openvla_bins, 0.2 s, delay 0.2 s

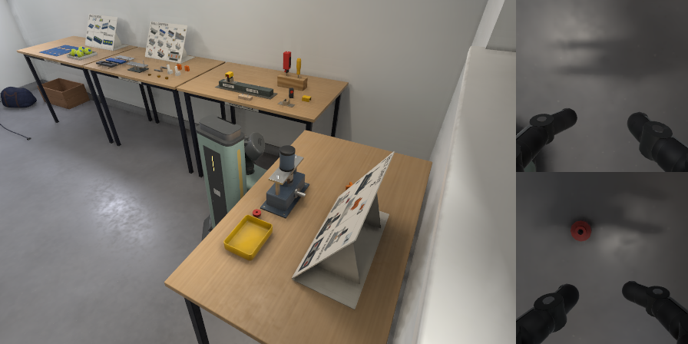R 682 352 1952, 3 80 60, -66 46 -59, 35, tips 0 -28 145, 23 102 130, 0 24 146, -23 99 132. L -55 38 2303, 3 80 60, 66 -47 59, 41, tips 0 30 145, 23 -103 129, 0 -28 146, -23 -103 129. Base. Camera 1625, -3 -80 -60

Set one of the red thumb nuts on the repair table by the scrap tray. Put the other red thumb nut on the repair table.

138 147 145 128 128 128 82 128 128 128 128 128 128 128 128 128 128 129 127 128 128 128 128 128 128 84 128 128 128 128 128 128 128 128 128 128 128 128 128 128 128
